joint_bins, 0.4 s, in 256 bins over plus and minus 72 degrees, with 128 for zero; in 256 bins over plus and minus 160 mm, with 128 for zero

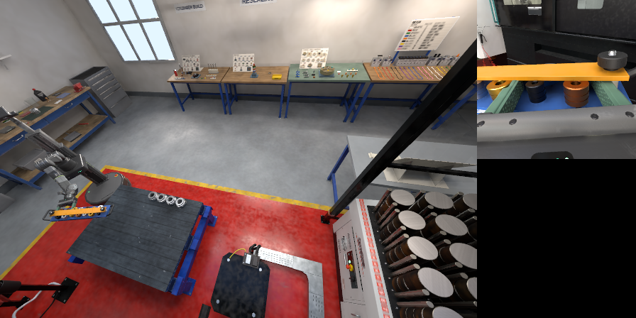R joints -7 72 42 -123 36 -56, 987 43 193, 92 -38 -5, -38 -92 11, 97. Torso joints 416. Base. Camera 2394 893 1317, -53 36 -77, 66 74 -11

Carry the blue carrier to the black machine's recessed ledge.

127 128 130 139 125 109 237 128 128 128 128
